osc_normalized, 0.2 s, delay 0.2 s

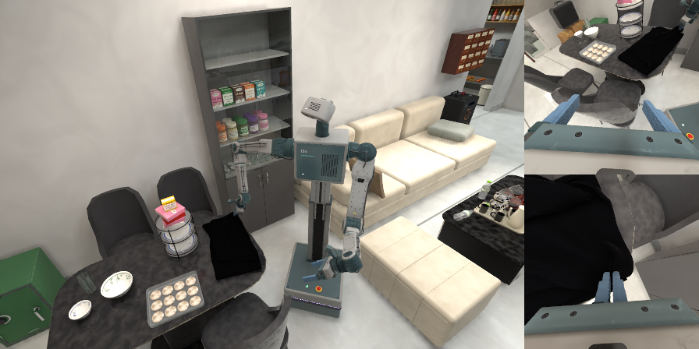R 82 -614 825, -9 -48 -87, -87 -39 31, 4. L 664 27 1100, 1 -83 -56, -94 19 -29, 110. Camera 1448 114 2162, -79 -28 -55, -28 96 -8

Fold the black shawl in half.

[0.000, 0.000, 0.000, 0.000, 0.000, 0.000, 1.00, 0.000, 0.000, 0.000, 0.000, 0.000, 0.000, -1.00]
